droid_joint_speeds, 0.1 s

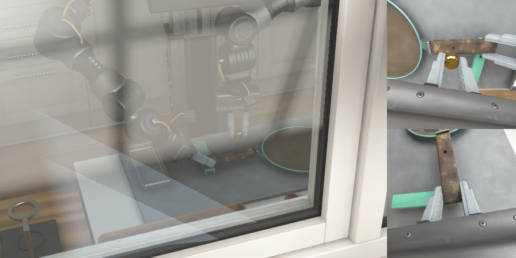R joints 75 31 -113 79 -21 29 49, 537 -93 59, -9 76 -64, 99 13 0, 29. L joints 89 -5 -106 73 -75 4 161, 527 -11 125, 0 1 -100, -13 -99 -1, 22. Torso joints 762. Camera 1884 -330 1003, -84 13 -53, 17 98 -4

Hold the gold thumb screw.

[0.01, 0.03, 0.00, 0.00, -0.01, 0.03, -0.02, 1.00, 0.00, 0.00, 0.00, 0.01, 0.00, 0.00, 0.01, 0.88, 0.000]
